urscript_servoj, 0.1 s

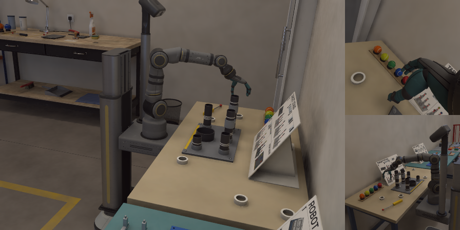R joints -54 -6 -30 103 -12 39 22, 477 170 177, 9 13 -99, 98 15 11, 64, tips 13 1 104, 17 77 105, 3 78 105. Torso joints 354. Base. Camera 594 -1607 701, -25 90 -36, 96 28 5
servoj([-0.9460, -0.1112, -0.5311, 1.8022, -0.2099, 0.6876, 0.3844])
rq_move(52)
set_thumb([0.013, 0.001, 0.104])
set_index([0.017, 0.077, 0.105])
set_middle([0.003, 0.078, 0.105])
set_torso([0.354])
set_base([0.000, 0.000, 0.0000])

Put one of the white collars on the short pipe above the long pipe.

servoj([-0.9765, 0.0335, -0.5197, 1.7812, -0.0725, 0.6119, 0.2407])
rq_move(51)
